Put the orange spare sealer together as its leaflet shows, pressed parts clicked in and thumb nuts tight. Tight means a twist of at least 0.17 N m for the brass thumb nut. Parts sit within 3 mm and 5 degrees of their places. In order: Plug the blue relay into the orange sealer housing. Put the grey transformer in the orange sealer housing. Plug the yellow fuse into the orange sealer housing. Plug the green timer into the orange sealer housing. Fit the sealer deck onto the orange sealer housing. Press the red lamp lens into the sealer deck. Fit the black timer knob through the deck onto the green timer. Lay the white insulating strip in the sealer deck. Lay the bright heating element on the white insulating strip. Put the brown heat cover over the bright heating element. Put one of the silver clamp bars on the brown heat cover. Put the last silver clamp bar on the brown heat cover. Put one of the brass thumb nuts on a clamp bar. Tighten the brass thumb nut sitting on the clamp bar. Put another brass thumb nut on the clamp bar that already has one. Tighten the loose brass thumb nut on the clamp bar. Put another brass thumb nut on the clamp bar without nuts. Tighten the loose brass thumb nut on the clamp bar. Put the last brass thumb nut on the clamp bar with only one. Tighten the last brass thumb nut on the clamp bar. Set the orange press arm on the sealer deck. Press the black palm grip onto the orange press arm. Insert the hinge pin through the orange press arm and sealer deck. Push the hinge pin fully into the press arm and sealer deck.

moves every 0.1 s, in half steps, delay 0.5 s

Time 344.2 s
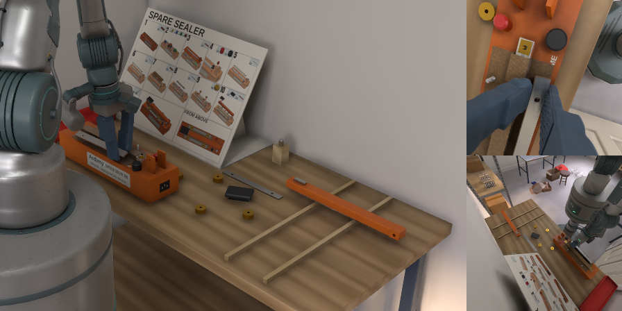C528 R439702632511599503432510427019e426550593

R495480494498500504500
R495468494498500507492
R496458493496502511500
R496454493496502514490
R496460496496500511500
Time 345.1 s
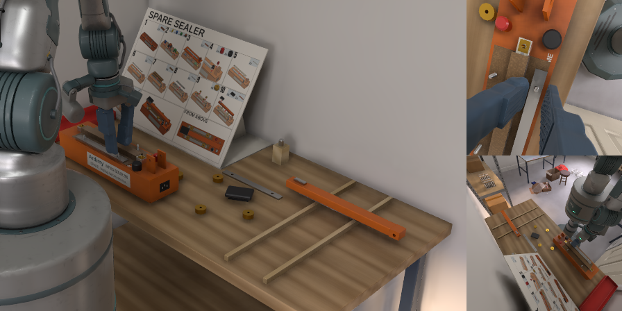C528 R438695631505600501431504427019e428545587

hold
E508500
E529500
E560500
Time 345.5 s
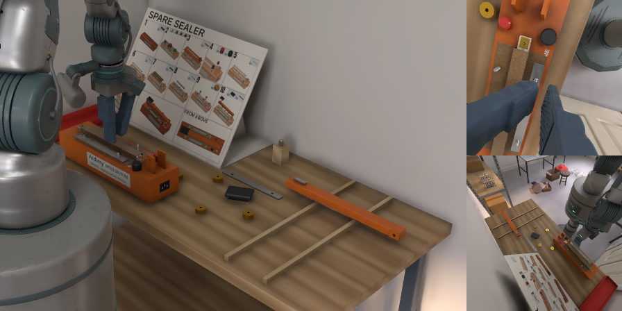C528 R438690631500600500431500427009e428543585

E595500
E624500
E643500
E649500
E641500
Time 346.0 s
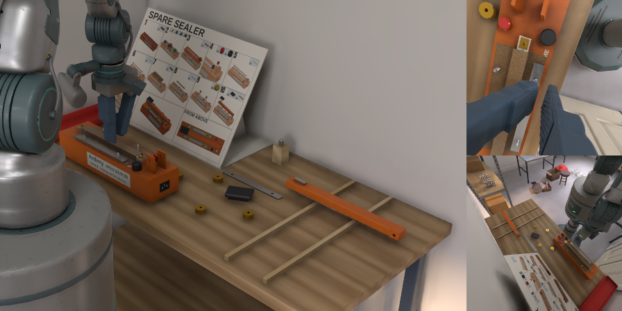C528 R438691631500600500431500427009e428543585

E620500
E588500
E552500
hold
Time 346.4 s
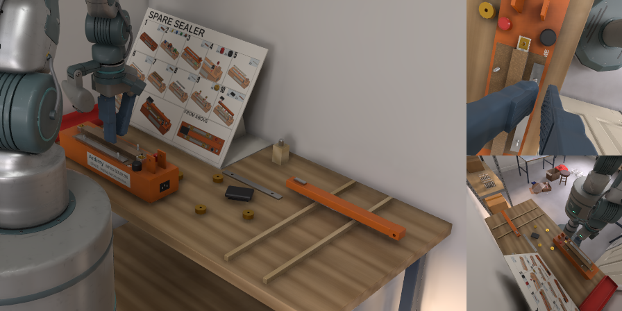C528 R438691631500600500431500427009e428543585

hold
hold
hold
hold
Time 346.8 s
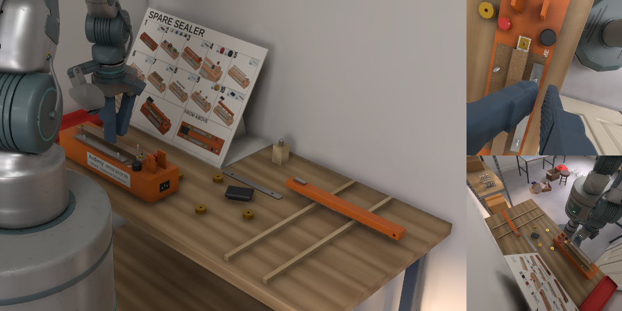C528 R438691631500600500431500427009e428543585

hold
R518496505
R542496513500500500503
R567496522500500500503
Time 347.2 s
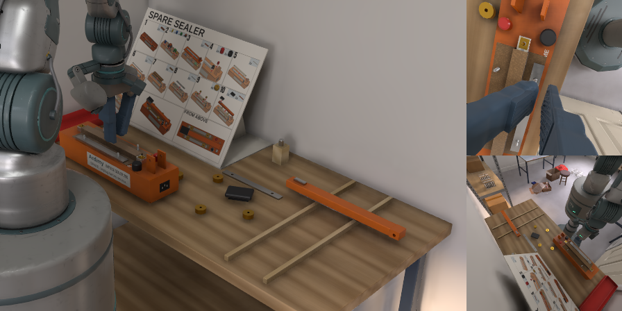C528 R438691631500600500431500427009e428543585

R583496527500500500503
R590494528500500500495
R591496530
R591498524503500500500
R591504519
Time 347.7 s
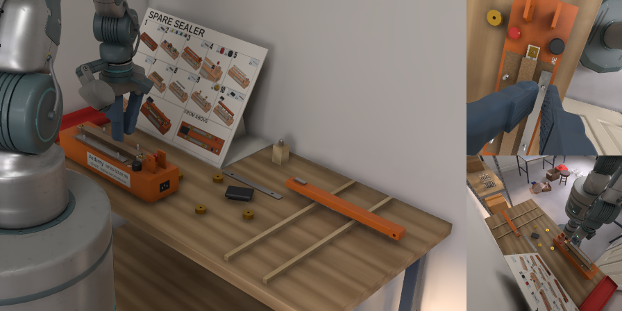C528 R446690634500600500431500427012e432545585

R593508509504500504500
R590514503504500507500
R591518495505500509500
R588522493505500509500
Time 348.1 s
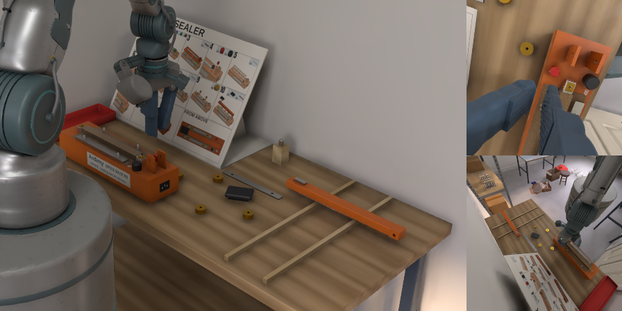C528 R464690640499600500432499427004e443549587

R590522492507500507500
R585524493507498507500
R574530498505498506500
R558540505502500506500
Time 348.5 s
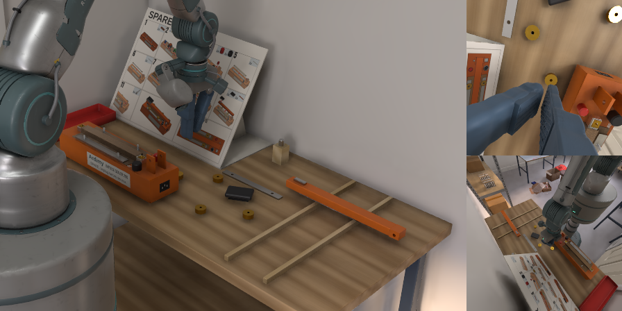C528 R481693641494600502432497427004e452554588

R532546512
R510548518501500502500
R499544520
R494542518
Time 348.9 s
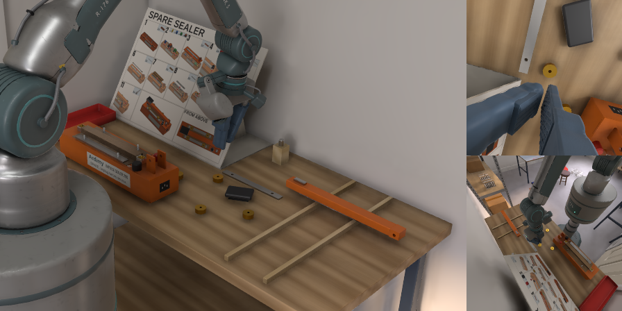C528 R501699641487599506433496426004e468564587

R495532515
R495522510
R498510504
hold
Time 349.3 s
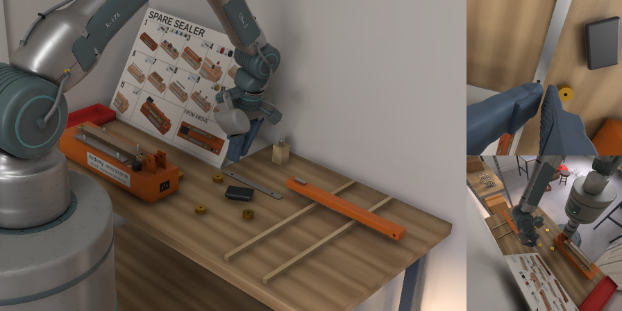C528 R505708644485599506433494426004e473572590

hold
hold
hold
hold
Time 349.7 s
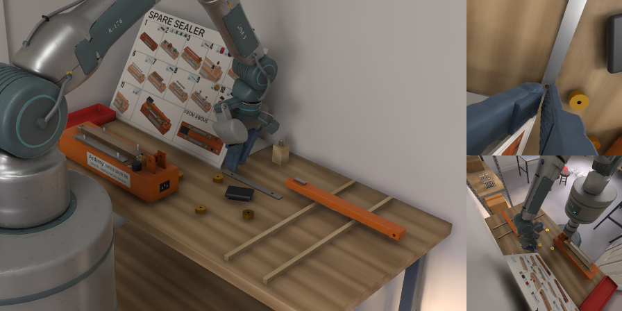C528 R505715647485599506433494426004e474579594

R499496498
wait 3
R497508497
R497516497
R499518498
R503510497
R509502487498500494500
R517502477492500491500
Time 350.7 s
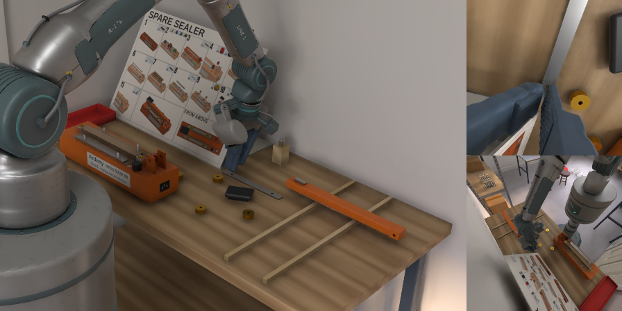C528 R504715647485599506433495426004e474579594

R520502472491500489500
R520504472491500489500
R522504470491500489500
R522504473491502489500
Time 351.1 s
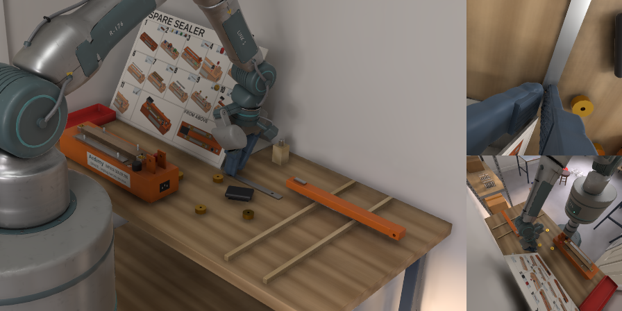C528 R505718647485599506433495426004e474581595

R521502487493510492500
R521502506497520497500
R525502515500524500500
R525502517500524500500
